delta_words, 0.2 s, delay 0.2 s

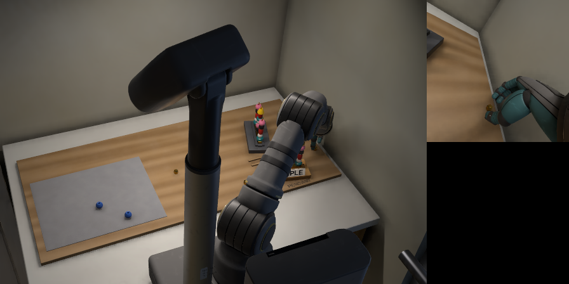R 364 1118 1256, -1 100 0, 44 0 90, 26, tips 12 20 104, 20 59 105, 5 59 105. Base. Camera 1160, 3 67 74, 100 -5 0

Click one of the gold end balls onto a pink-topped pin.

R right 3 down 20 ccw 1 close 1t500500500i500500500m500500500 B500500500
